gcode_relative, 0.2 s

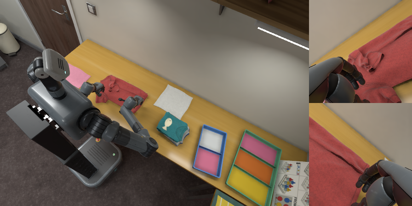R 462 -118 889, -2 0 -100, 98 17 -2, 33, tips 17 22 124, 26 71 125, 6 72 125, -15 71 121. L 348 158 898, -2 -1 -100, -93 -37 2, 32, tips 17 -23 124, 26 -71 125, 6 -71 124, -15 -71 121. Base. Camera -64 -559 2115, 45 24 -86, 63 -77 11

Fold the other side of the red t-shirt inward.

T1 G91 G1 X-11.7 Y-1.1 Z-3.0 A0.3 B-0.9 C0.0 S32.5
T2 G91 G1 X-14.0 Y2.8 Z-1.8 A0.6 B-0.7 C2.1 S32.3
